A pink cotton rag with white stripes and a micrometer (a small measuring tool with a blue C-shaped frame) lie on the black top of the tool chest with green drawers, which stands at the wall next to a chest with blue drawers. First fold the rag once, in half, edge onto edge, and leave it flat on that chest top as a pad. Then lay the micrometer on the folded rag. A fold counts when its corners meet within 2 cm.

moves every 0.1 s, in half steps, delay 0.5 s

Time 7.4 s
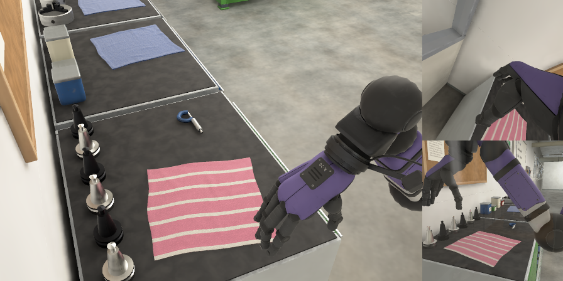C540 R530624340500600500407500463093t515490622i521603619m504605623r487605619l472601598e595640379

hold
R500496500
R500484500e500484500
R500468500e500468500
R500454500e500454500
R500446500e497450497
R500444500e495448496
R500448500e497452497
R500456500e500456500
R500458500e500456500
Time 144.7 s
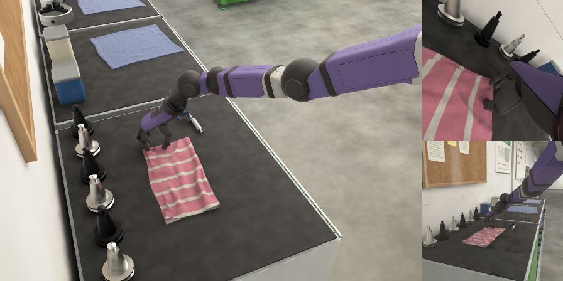C540 R453691472500600500400500496035t515523622i521574623m504574623r488575620l473576607e548615439

hold
hold
R507494498i500501500
R507478498t501495501
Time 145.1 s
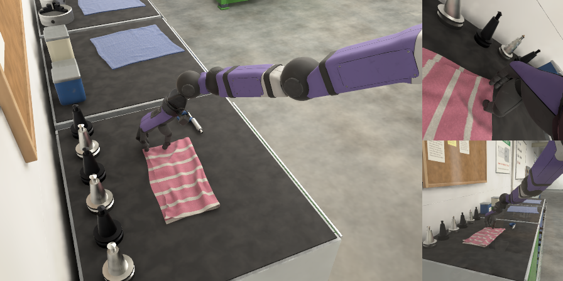C540 R453691472499600500400499496039t514520622i521574623m504575623r488575620l473577607e547614439

R511460496500502500500t501499500
R517448493500504500500t500503500
R538458483500506500500t500504499
R555470476498508499500
R559480474498510499500
R548482481498510499500t500501500
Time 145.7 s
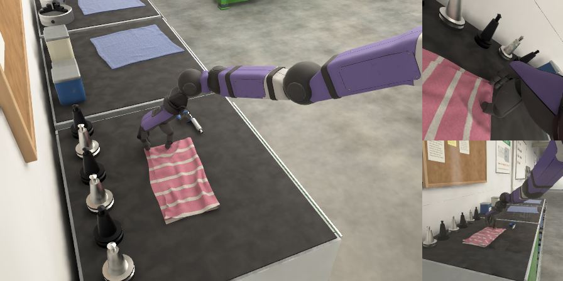C540 R454687472500600500400500497044t515516623i521575623m504575623r488575620l473577607e550618438

R529490488
hold
hold
hold
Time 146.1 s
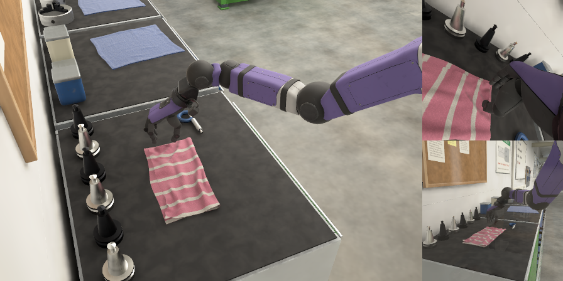C540 R463680468500600500400500502040t515520622i521575623m504575623r488575620l473577607e559630433

hold
hold
Rt500497501i500504500m500497499r500499500
Rt500488502i498514500m500487495r500491498l501495500
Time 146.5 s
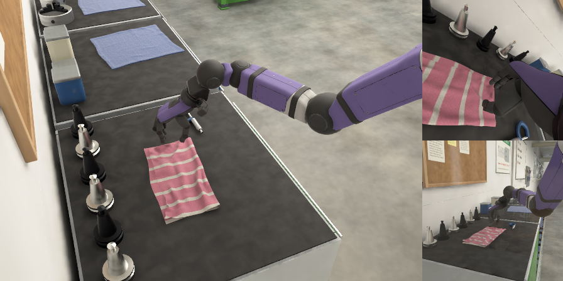C540 R467678466500600500400500505039t515520622i521575623m504575623r488575620l473577607e562633432

Rt500478501i496522497m500474484r501473486l504478497
Rt500475499i495523495m502467469r503462469l507465483
Rt500481498m503476471r503470466l507466470
Rm501490485r502485477l506479471
Rm500497493r501496491l503493482
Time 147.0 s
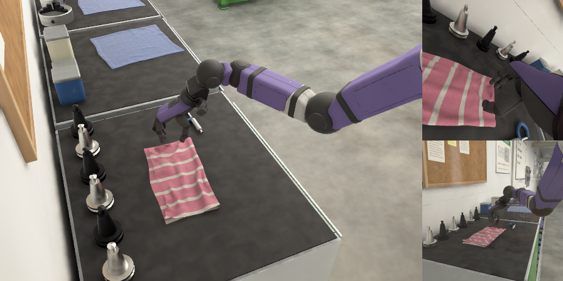C540 R467678466500600500400500505043t515516623i520580623m504570621r488573619l473575607e562633432

Rm500499496r500499497l502497493
R502498504t500504500i500496501r500498495l502499494
R509486523500494500500t500512500i500489503
R518470550500488500500t500512500
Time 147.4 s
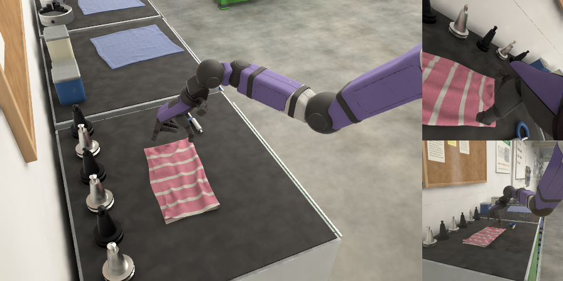C540 R467678466500600500400500505064t515491622i516603619m506537591r491534584l480536582e562633432

R527456576500484500500t500510499i500492502
R532450586500480500500t500510492i499492496
R535446591500478500500t500511486i500487484
R534444593500478500500t501510487i501489484
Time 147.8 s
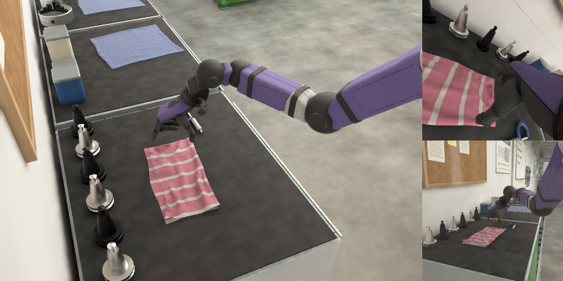C540 R467678467500600500400500503057t515495622i516599620m506537587r491532579l482533571e562632433

R534446590500478500500t501511490i502491488
R530450584498480499500t501507496i501497499
R528458572498484499500t500504499i501497499m500499499r500500498l501500499
R521466555500488500500t500502499i500498499m500499500r500500499l501500500
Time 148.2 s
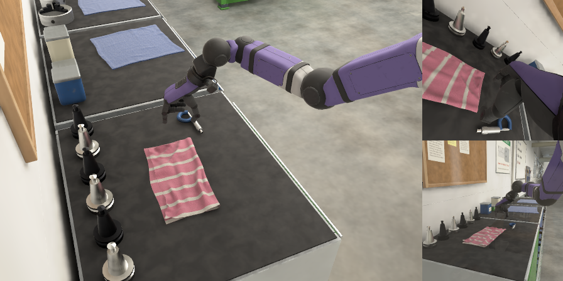C540 R473668483500600500400500490035t516511615i515585617m506537587r491531579l482533570e561620448

R514484530500492500500t500503498i500499498m500500501l500500501
R504494511i500496499m500501501
Rt500502499i501494498m500500499r500500499l501500500
Rt501507499i502489497m500498496r500499496l502499497
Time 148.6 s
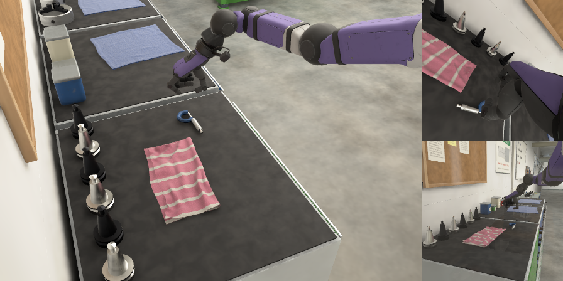C540 R479658500500600500403500477021t517520606i517577607m506536586r491531578l482533570e560598464

Rt500502500i500498500m500500499r500500499l501500500
R500504500t500499500i499503501m500501501r500500501
R500516500i499505502l500501502e500516500
R500532500e500534500
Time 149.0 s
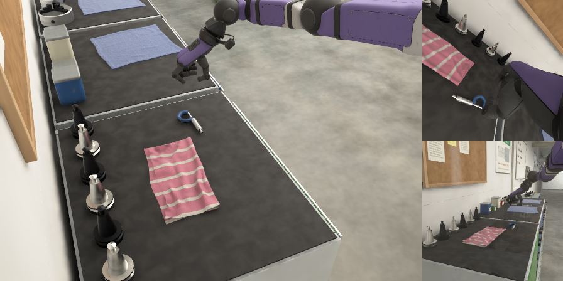C540 R481656504500600500404500473016t516523604i517572605m506536587r491531578l481532570e560589467

R501548498m500500501e500548500
R500556500e498548499
R500554500e498546499
R500548500e500544500
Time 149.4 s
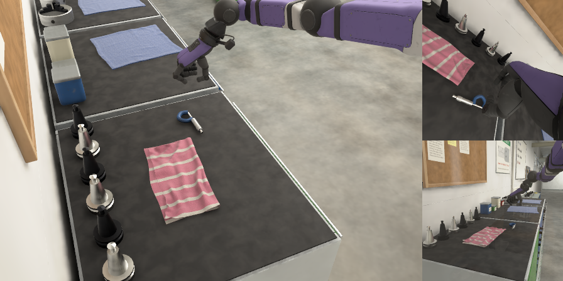C540 R481657504500600500404500473014t517525604i517571605m506536586r491531578l482532570e560589467

R499542502e500542500
R499542502e500544500
R500542500e500546500
R500538500e500546500
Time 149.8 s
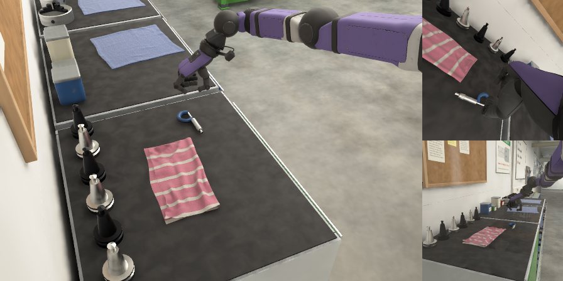C540 R481668504500600500404500473015t517524604i517572605m506536587r491531578l482532570e560599467

R500528500e500538500
hold
hold
hold
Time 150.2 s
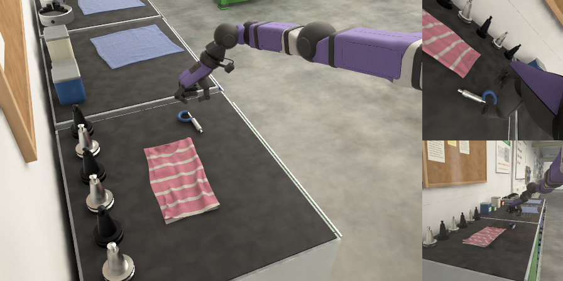C540 R481676504500600500404500473015t517524604i517572605m506536587r491531578l482532570e560608467

hold
hold
R502524501502500501500
R502546504503502500500
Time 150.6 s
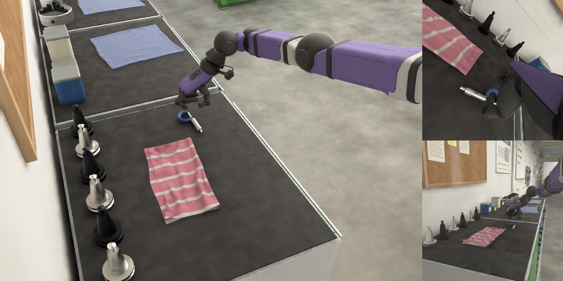C540 R481680504500600500404500473015t517524604i517572605m506536587r491531578l482532570e560613467

R504554501503502500500
R500544503504502501500
R500540503
R500536500502502501500
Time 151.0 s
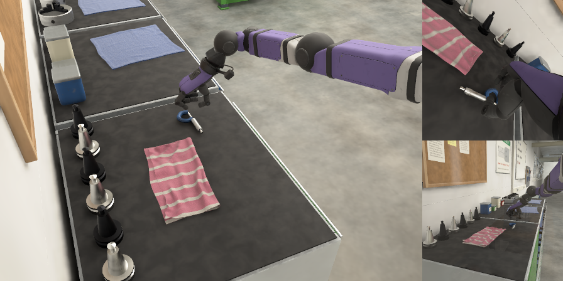C540 R481681505500600501404500473015t517524604i517572605m506536587r491531578l482532570e560613467

R497520500502502501500
hold
hold
hold
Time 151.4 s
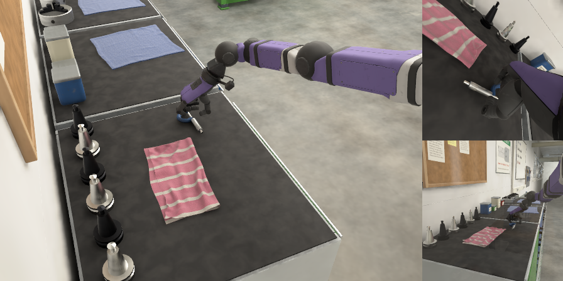C540 R482691505500600502403500475015t517524604i517572605m506536587r491531578l482532570e560618465

hold
R500504500
R502506501
R503510500
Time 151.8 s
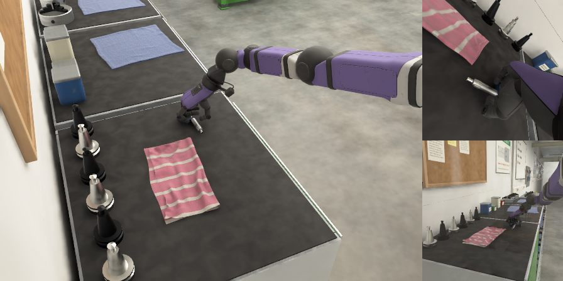C540 R481693505499600503403500476015t517524604i517572605m506536587r491531578l482532570e561620465

R500510500
R500512500
R500510500
R500512500
R500514500
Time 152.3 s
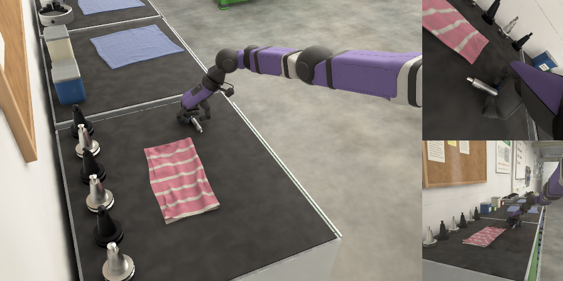C540 R481694505499600503403500476015t517524604i517572605m506536587r491531578l482532570e561620465

R503498500
hold
hold
hold
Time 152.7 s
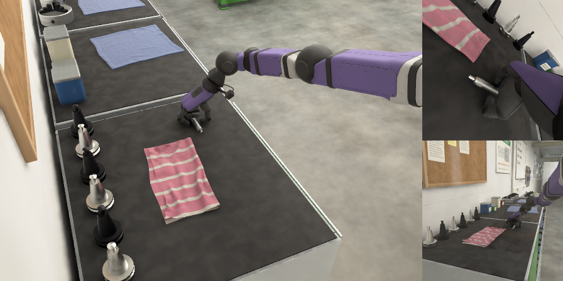C540 R481696505499600503403500475015t517524604i517572605m506536587r491531578l482532570e560619465

hold
hold
Rt501505500i501495500
hold
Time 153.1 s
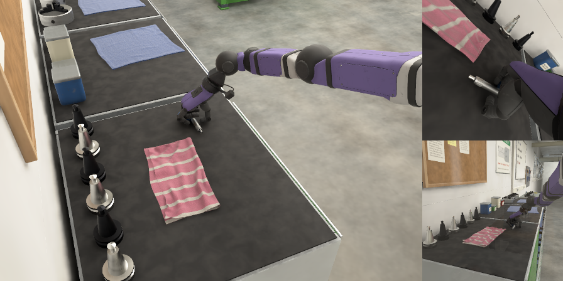C540 R482696505499600503403500476015t517524604i517572605m506536587r491531578l482532570e561620465

Ri500495500
Rt500502500i500495500
Rt500502500i501495499
Rt500502500i501495499
Rt500503500i501495499
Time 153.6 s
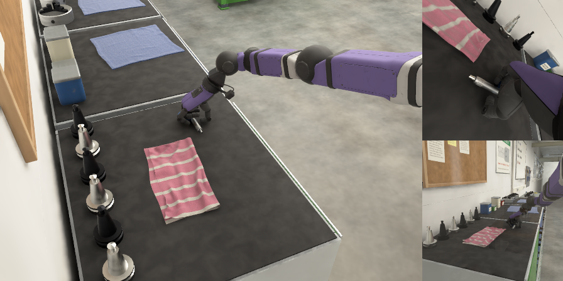C540 R482696505499600503403500476011t517526604i518569605m506536587r491531578l482532570e560620465

Rt500503500i499500500
Rt500503500
Rt500502499i500496498r500500499
R500502500t501511494i503486492m500499497r500499496l501499498
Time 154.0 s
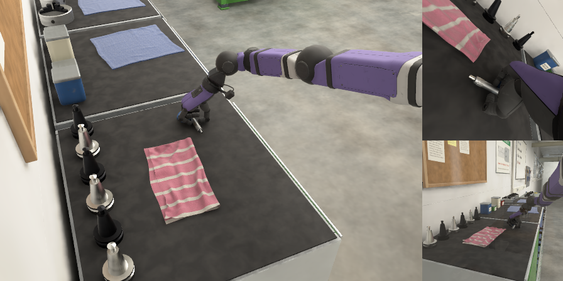C540 R482696505499600503403500476005t518530604i518563605m506536587r491531578l482532570e560620465

R498504499t502519488i505479485m500498496l502499496
R500504500t503522485i505479483m500498496r500499496
R500504500t503523485i504479483m500498496r500499496l502500496
Rt504524485i505479484m500498496r500499496l501499496
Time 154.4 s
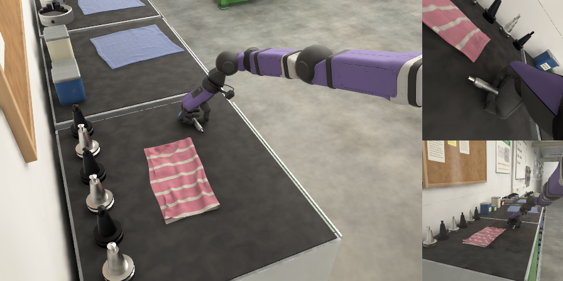C540 R482696505499600503403500476001t518533604i518562605m506536587r491531578l482532570e560620465

R500504500m500499496r500499496l501499496
Rt503523485m500499496r500499496l501499496
Ri505478483m500499496r500499496l501500496
Rm500499496r500499496
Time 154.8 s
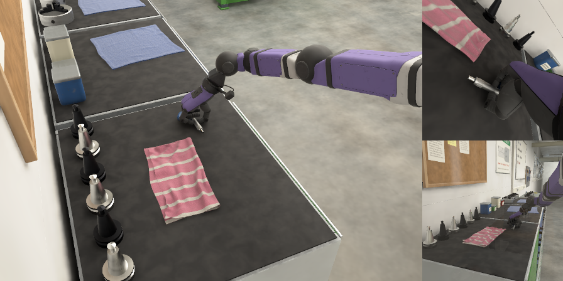C540 R481696505499600503403500475000t517534603i519558603m506534583r491530575l483531566e560619465

Rm500499496r500499496l500500498
Rm500499496r500500496l500501498
R501504498
R501496498m500500497r500500497e501496498
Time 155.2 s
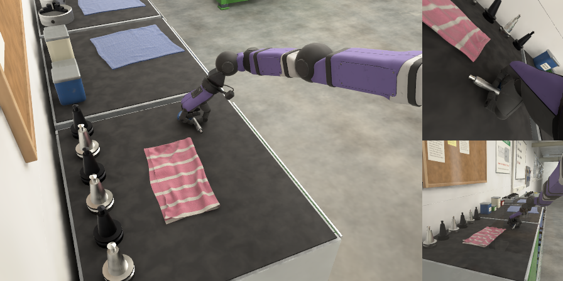C540 R481696505499600503403500475000t518535604i519559604m507533578r492529570l483530561e560618465

R501480498e501480498
R500460500i505478482m500501498r500500497e501468498
R499444502e503468497
R499446502e503468497
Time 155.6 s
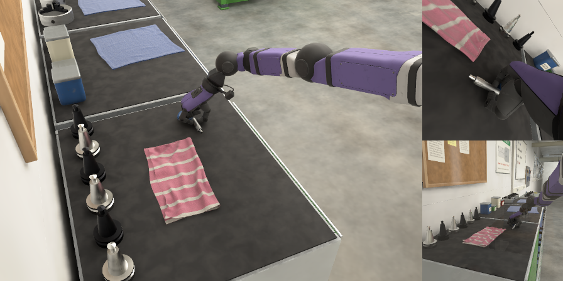C540 R481696505499600503403500475000t518535604i519559604m507531573r492528566l483531557e560618465

R500456500e501464498
R500466500e500458500
R500478500e497456500
Re497472500
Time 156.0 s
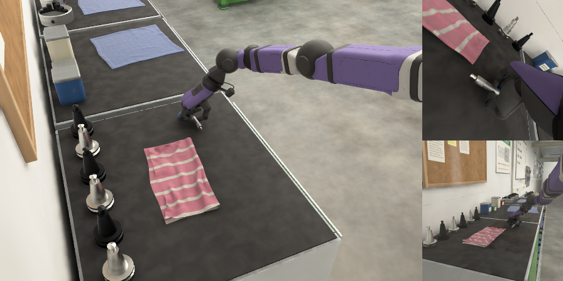C540 R481691505499600503403500476000t518536604i519559605m507532570r492528565l483531556e560614465

hold
hold
hold
hold
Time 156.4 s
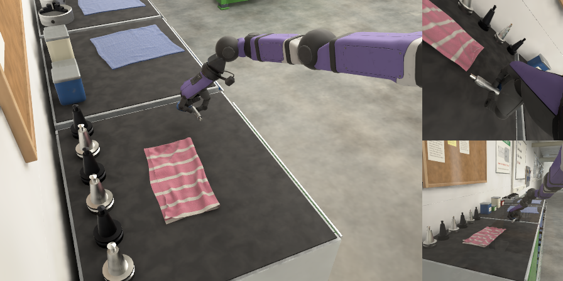C540 R482683505499600503403500475000t518536604i519559605m507532570r492528564l483531556e560606465

R497498485
R495498466500502500500
R493502438
R491500421500504500500
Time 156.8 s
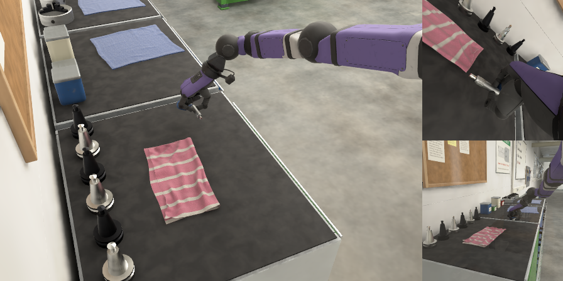C540 R482682505499600503403500476000t518536604i519559605m507532570r492528564l483531556e560605465

R490500407499504502500
R489500396497504500500
R488498395497504500500
R486498393498506499500
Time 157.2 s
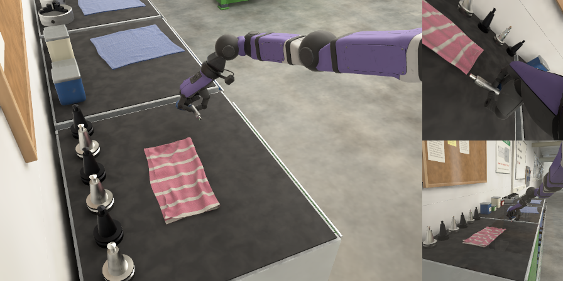C540 R481682500499600503403500476000t518536604i519559604m507532570r492528564l483531556e562617459

R488500392498506499500
R488498392497504500500
R488498395497504500500
R489500396497504500500
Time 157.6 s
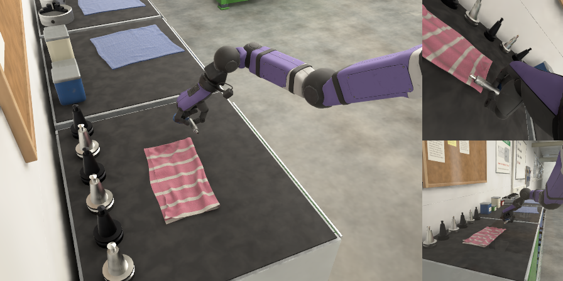C540 R479682481500600502402500479000t518536604i519559604m507532570r492528564l483531556e564633446

R489510411500504500500
R493524438
R496538468500502500500
R499542489
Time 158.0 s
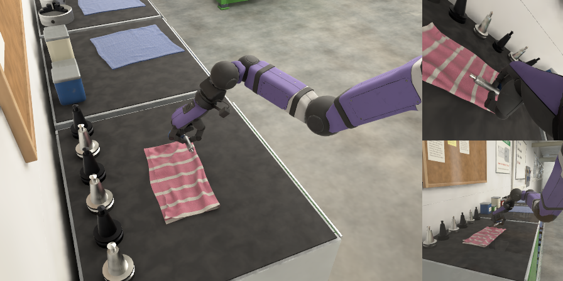C540 R477682459500600501402500483000t518536604i519559605m507532570r492528564l483531556e565643434

R500534497
hold
hold
hold
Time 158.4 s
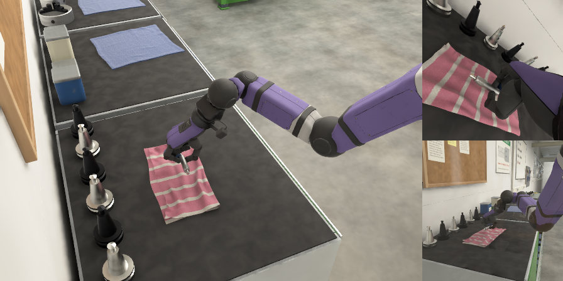C540 R475685444500600501401500485000t518536604i519559605m507532570r492528564l483531556e567649425

R502500501
hold
R500504500
R498506499
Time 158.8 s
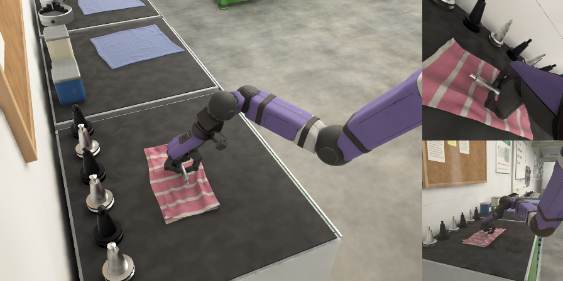C540 R475691443500600501401500485000t518536604i519559605m507532570r492528564l483531556e569650423

R498510499
R500510500
R500510500
R500510500
